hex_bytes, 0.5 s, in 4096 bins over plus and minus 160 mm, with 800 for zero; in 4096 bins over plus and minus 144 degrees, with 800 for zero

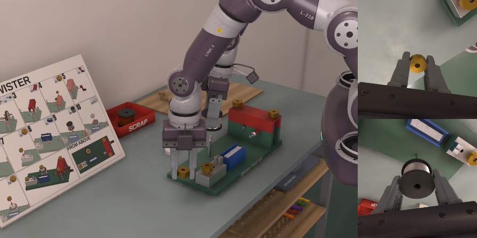R 92 658 1410, -13 99 0, 4 0 -100, 55. L 20 683 1169, 0 100 -1, 100 0 5, 28. Base. Camera 790, 1 43 90, 100 -2 0

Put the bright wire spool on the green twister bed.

813805885800800800860800800800800800800CD1800800800
